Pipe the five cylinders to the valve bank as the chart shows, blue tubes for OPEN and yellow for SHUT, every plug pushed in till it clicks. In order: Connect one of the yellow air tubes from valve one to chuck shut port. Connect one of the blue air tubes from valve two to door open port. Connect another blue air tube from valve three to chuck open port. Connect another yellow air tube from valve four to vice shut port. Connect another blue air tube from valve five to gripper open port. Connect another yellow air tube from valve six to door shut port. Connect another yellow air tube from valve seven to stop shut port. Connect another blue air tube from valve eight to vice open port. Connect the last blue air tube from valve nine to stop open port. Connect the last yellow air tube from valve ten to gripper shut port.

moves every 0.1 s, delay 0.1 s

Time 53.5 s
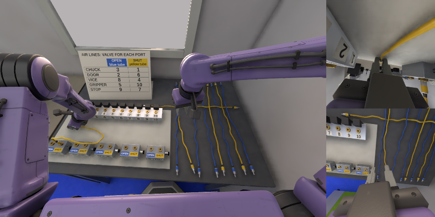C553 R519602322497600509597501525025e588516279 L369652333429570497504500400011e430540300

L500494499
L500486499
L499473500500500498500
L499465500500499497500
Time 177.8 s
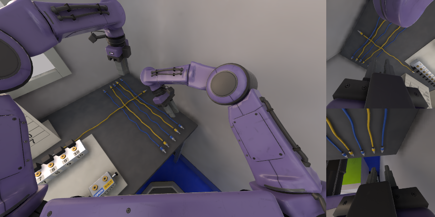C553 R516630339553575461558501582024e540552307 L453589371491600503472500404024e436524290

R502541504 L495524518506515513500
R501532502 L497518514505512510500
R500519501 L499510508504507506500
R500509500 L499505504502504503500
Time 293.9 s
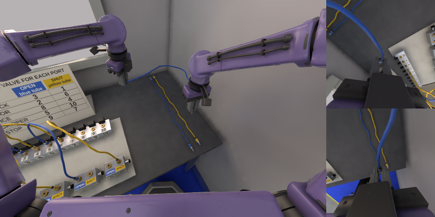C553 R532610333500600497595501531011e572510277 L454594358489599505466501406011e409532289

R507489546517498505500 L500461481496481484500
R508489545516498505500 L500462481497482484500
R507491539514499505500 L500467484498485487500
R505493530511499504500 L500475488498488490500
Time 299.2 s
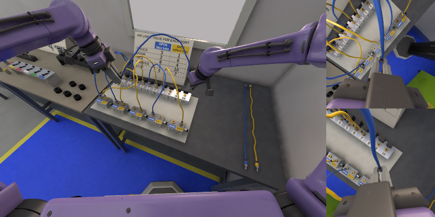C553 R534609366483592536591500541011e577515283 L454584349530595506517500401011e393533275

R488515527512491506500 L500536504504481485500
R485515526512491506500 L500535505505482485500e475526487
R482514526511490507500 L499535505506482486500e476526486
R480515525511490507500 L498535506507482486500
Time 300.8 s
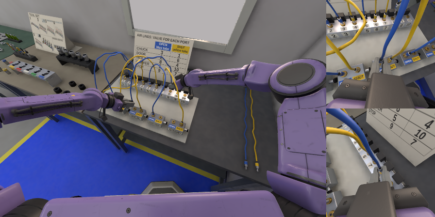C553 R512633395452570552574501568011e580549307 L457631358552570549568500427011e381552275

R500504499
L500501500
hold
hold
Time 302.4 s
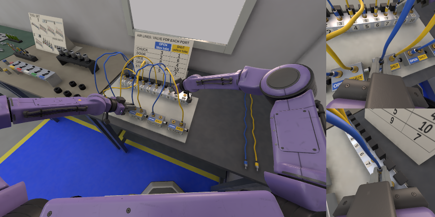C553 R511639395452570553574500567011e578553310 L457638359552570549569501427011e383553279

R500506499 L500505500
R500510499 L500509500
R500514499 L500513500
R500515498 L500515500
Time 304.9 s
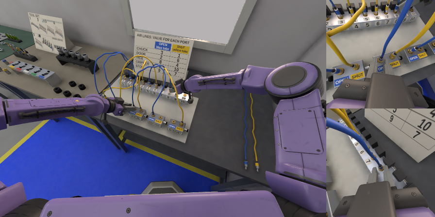C553 R514638392452570552574501567019e580550308 L455637356551571549569501427019e381552275

R518465474494497495500 L486463480497508503500
R516467473491496492500 L488465481496512505500
R515468473488495489500 L491466482495515506500
R514470472486494487500e508479484 L494467484494518508500e496500491
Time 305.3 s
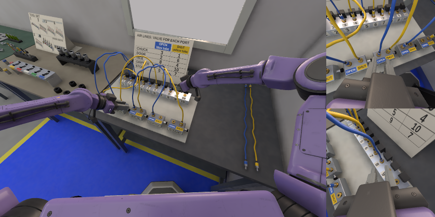C553 R519626385454575548572500569024e586539302 L450625350552573543563501423024e374555264

R512471471485493485500e503482487 L496467484494520510500
R512470471484492483500 L498468484494522511500
R513469472484492482500 L498468484494523512500
R513468471484492481500 L498468484495523512500
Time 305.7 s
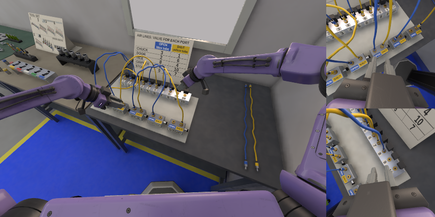C553 R524617375464588532567500574024e588533296 L448615345552581528546501411024e374554261

R514468470484492481500 L497468484496523512500
R514469470484492481500 L497468484497523512500
R514469471485492480500 L496467485497523513500
R515469471485492480500 L496467486498522513500
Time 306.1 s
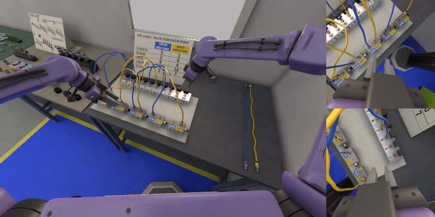C553 R529607366481597514561500580024e584526293 L447605340546588511522501402024e376548263

R515468471486492480500 L496467487499522513500
R516468471486492480500 L496467487500522513500
R515467471487492479500 L495466487500523513500
R515467472487492479500 L495466487501523513500
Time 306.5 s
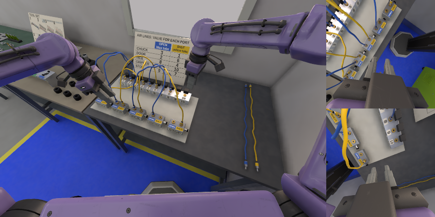C553 R534596357502600499553500585024e577521290 L446594335534594500497501400024e380541265

R514466472487493478500 L495466488502522513500
R515466473488493478500 L495467488503522513500
R515465474488492478500e474489490 L495468488504522512500e510485498
R515465474489492478500 L495468488504522512500e509486497
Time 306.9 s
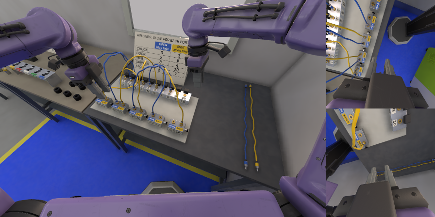C553 R539586348526596487546500589024e569516287 L444583331520598495472501404024e385534265

R514465475490492478500 L496468489505522511500
R512470478491494481500 L497472491504519510500
R510476483493495485500 L497478493504515508500
R506485489495497490500 L498487495
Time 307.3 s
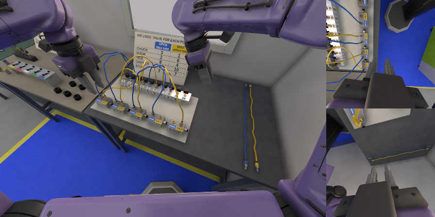C553 R543575340549585480538500592024e561512282 L443573327506600497450501413024e387530264

L499494498
hold
R501499500
hold
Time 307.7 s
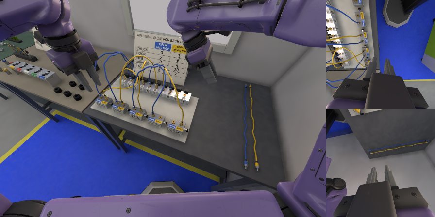C553 R545571337556580478536500593024e558511280 L442570326502600499444500417024e388528263

hold
hold
R500500500
B500500494
B501500484
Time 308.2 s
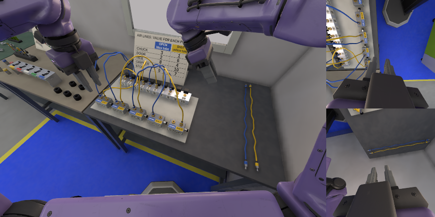C553 R545571337556580478536500593024e558511280 L442570326502600499444500417024e388528263

B502500472
L502500501 B503500460
R503501500 L503500501500501500500 B504500450
B505500440
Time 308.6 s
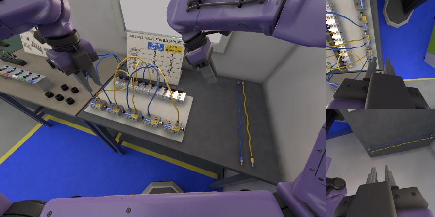C553 R545571337556580478536500593024e559511280 L442570326502600499444500417024e389528265

B506500433
B506500426
L501499500 B506500421
B506500418
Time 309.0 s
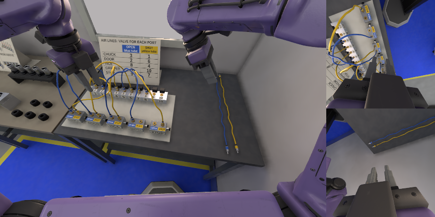C553 R545571337556580478536500593024e560511279 L443570326502600499443500418024e390528267

B506499416
L501500500 B506499417
R501499499 B506499419
B506500423
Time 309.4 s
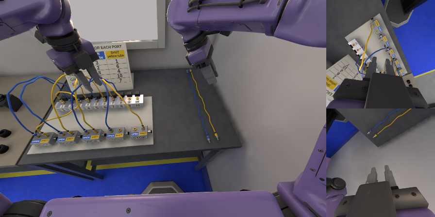C553 R545571337556580478536500593024e560511278 L443570326502600499443500418024e390528267

B506500428
R500500500 B505500435
B505500444
R499500500 B504500454
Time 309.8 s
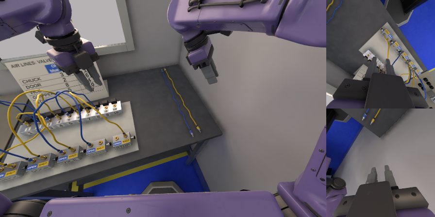C553 R545571337556580478536500593024e559511279 L443570327502600499443500418024e389528266

L499499499 B503500465
L498500499 B502500476
R498499499 B501500488
L498500498 B506500497
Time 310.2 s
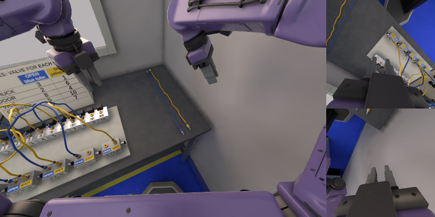C553 R545571337556580478536501593024e558511280 L443570326502600499443500418024e388528263

R498500500 L498500499 B519500501
B536500501
B548500501
B553500501
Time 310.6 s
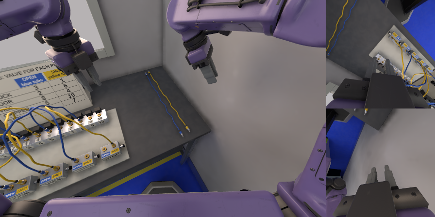C552 R545570338556580479536499593024e558511283 L442569327502600500443501418024e388528266

B549500501
B538500500
B522500500
hold
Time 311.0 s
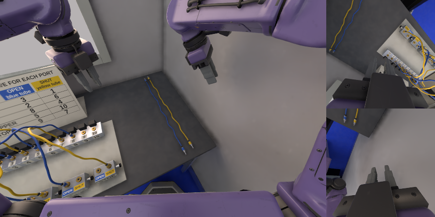C553 R545572337556579477536501593024e558511278 L442570326502600498443500418024e388528260

hold
hold
hold
hold
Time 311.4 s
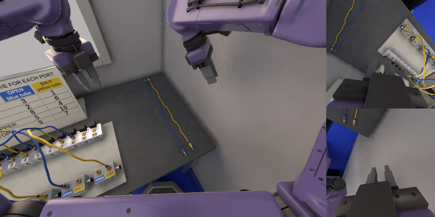C553 R545571338556580478536500593024e558511281 L442569327502600499443501418024e388528264

R497509498500503499500 L501503505500501501500
R494518490500507499500 L504505506501502502500
R487533481499512498500 L509510511503504504500
R482545477498517498500 L513517519505506506500
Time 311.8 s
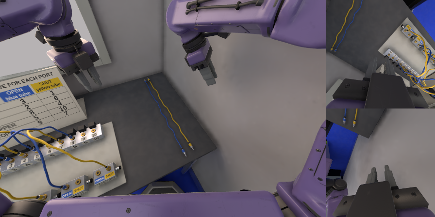C553 R544573336556579477539500592024e557511280 L443570327501600499442500418024e389528264

R479554474498520497500 L516523526506508507500
R478558473498522497500e483514515 L517526531507509508500
R478558472498522497500 L518527532508509508500
R478558471498522498500 L518527531508509508500
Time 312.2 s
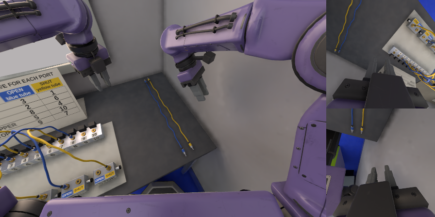C553 R538589328553577464556500583024e551514283 L447577334494600505436500423024e393528270

R478559471497522498500 L519527530509509508500
R478560472497522498500 L519527530509510508500
R477561472497522498500 L518527531509510508500e518509525
R477560473497521498500e491527522 L518526532509510507500e518511525
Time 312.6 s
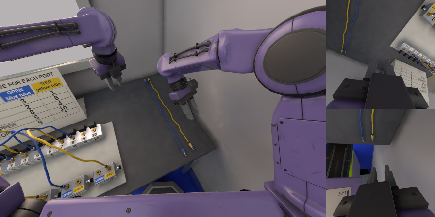C553 R531608319544574450575500566024e545521290 L453585344486598514429500430024e400529279

R480558476498519499500e501530527 L518526532509509507500e518512524
R483557480498516499500e504533527 L520525531510509507500
R488557485499512500500 L520525530510509506500
R492555491499508500500 L519523528509509506500
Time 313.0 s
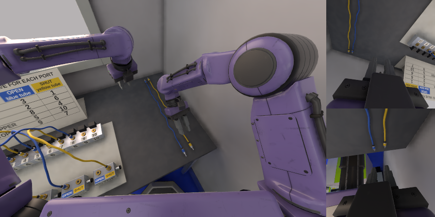C553 R524627311534571439588500548024e544531298 L458594355479595525422499438024e406532287

R495547495 L514518522507507504500
R497536498 L509512516506505503500
R498521499
L502503503
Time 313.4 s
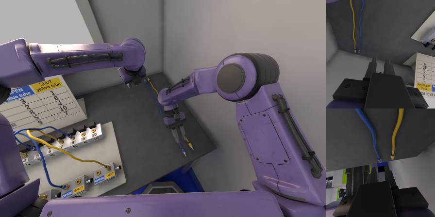C553 R522643308530570435591500542024e542541303 L463601362477591534417500444024e411535292

hold
hold
R500500500
hold
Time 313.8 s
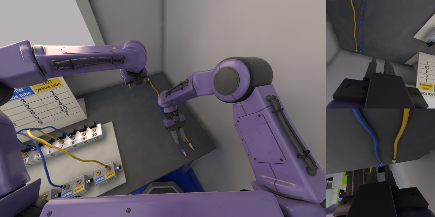C553 R522646309530571436591500542024e541543304 L464601363477590536416500445024e412536293

R501501498
R502504493
R505507486
R507512480
R509514478
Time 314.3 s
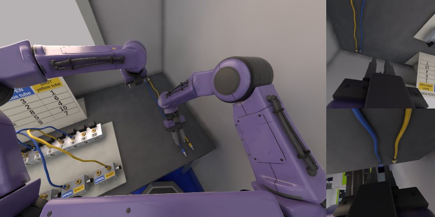C553 R522647307530571436591500542024e541543304 L464601363477590536416500445024e412536293

R509515479
R508513483
R506511487
R504508492
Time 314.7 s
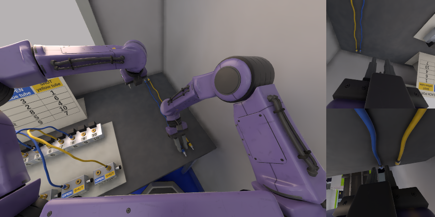C553 R525651300530571436591500542024e542542304 L464601363477590536416500445024e412536293

R502506496
hold
hold
R500502499500500500476
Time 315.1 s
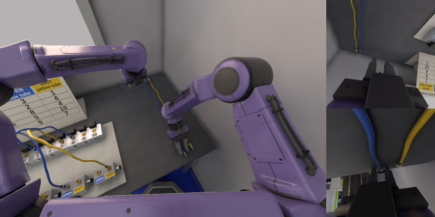C553 R526654298530571436591500542024e542543305 L464601364477590537416501445024e412536293

hold
hold
hold
R500498499 L502504504501501501500
R499492499 L506512511503503502500
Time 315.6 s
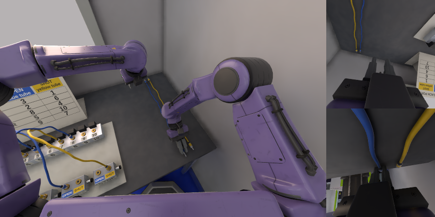C553 R526653298530571436591500542011e542543304 L464601363477590536416500445024e412536293

R500482497501499501500 L512525521506506504500
R502472494501498501500 L518538531509508505500e521523521
R505467486501495501500 L523547537512510506500e527529524
R509467475502492501500 L527551541514512507500e531534525
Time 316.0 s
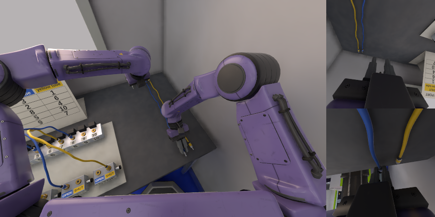C553 R526649297530572437590500543011e542539302 L467608369475587542414500449024e416539296

R512469465503489501500 L529552542515512506500e534536523
R514470458504487502500 L530551541515513506500e534538520
R514471456504486502500 L527551536514511505500e533540517
R514470456504486503500 L521553528511509504500e528540513
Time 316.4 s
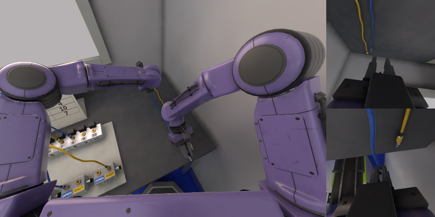C553 R529639288535574443585500552011e544526294 L475624382475578557408500460024e426550304

R513473460503487503500 L514551518508506502500
R511477468502490502500 L508544509
R508484477501493501500 L504531503
L501518501
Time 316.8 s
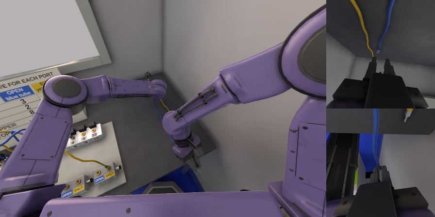C553 R534630275540578452577500564011e548514283 L480640390477571566406500467024e435562308

hold
R500499499
hold
hold
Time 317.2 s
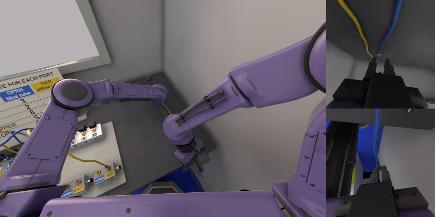C553 R535628272541578453575500567011e550512280 L481645390477571567405500468024e436564308

L499503504
L498507509
L497513517
L496516522
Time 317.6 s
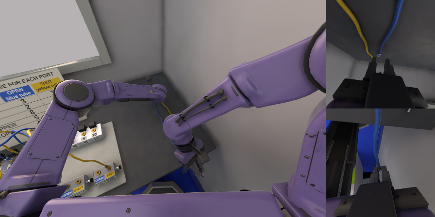C553 R535628272541578453575500567011e550512280 L480646392477571567405500468024e436565308

R500500500 L496516523
L496515520
L497512515e507519500
L498509510
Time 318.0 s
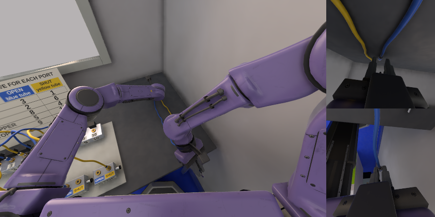C553 R535628272541578453575500567011e550512280 L479651399477571567405500468024e440572309

L499507506
L499505503
L499503501
hold
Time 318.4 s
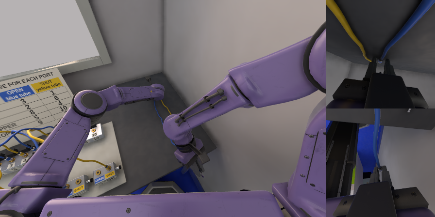C553 R535628272541578453575500567011e550512280 L478654401477571567405500468024e442576309

L499502500500500500476
hold
hold
L500502501
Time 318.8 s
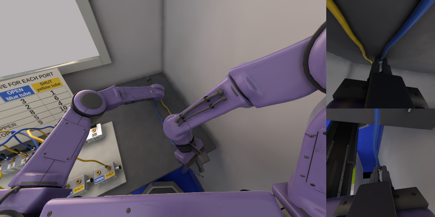C553 R535628272541578453575500567011e550512280 L478654401477571567405500468011e441575309

R499500501 L500498501
R499501503 L501492501
R497500507501500501500 L500481499499500500500
R496499512502501502500 L499467494498498499500
R494496518504503504500 L494455487495495498500e481469499
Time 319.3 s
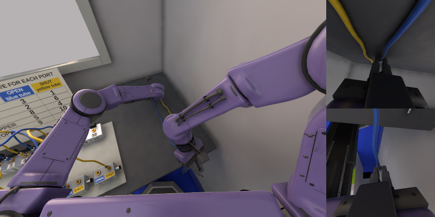C553 R535628273541578453575500567011e549512280 L479652401478571567405500468011e441574308

R493493526507506505500e515496498 L489447479492491497500
R492491532509508507500 L484443474488488495500
R491489537511509508500 L482442471486486494500
R491488538512509509500 L481441470485485493500
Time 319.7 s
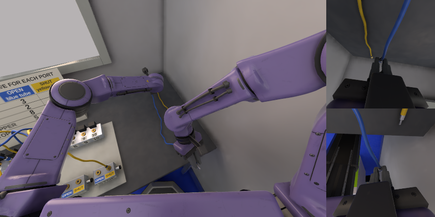C553 R533627279536582456577500564011e553511280 L476639397476575562407501463011e434563308

R492488539513509508500 L481440469485485493500e479466489
R492488539513509508500 L481440469485485492500e480469488
R492488539513509508500 L482441469486484492500e482471487
R493489539512509507500 L483445470486484491500e485472487
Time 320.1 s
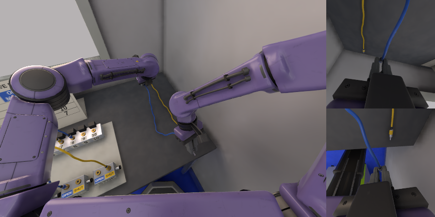C553 R529622293522591465584500554011e559509277 L470617386473586543416501447011e426551304

R493490539512508507500 L487450469487483491500e488474487
R494492538512507506500 L491457469488483490500
R495494538512506506500 L495465469488482490500
R495496538512505505500 L499473469489481489500
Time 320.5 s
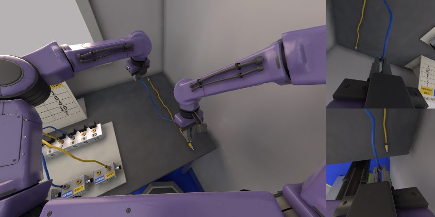C553 R527620305512596476589501546011e562508275 L465601376477593527427501432011e421542300

R495498538511504505500 L502481470490480489500
R496500537510502505500 L505487470491480489500
R496501536510502505500 L507492471491480489500
R497501537511501505500 L509493471492480488500
